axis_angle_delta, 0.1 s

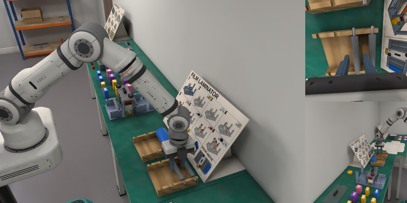R 558 -321 62, 0 0 -100, 99 -10 0, 33. Base. Camera 205 -889 789, 35 76 -55, 90 -43 -3

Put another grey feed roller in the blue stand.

position: 0.1 0.0 -1.7; rotation: -0.18 -0.38 -0.91 0.2
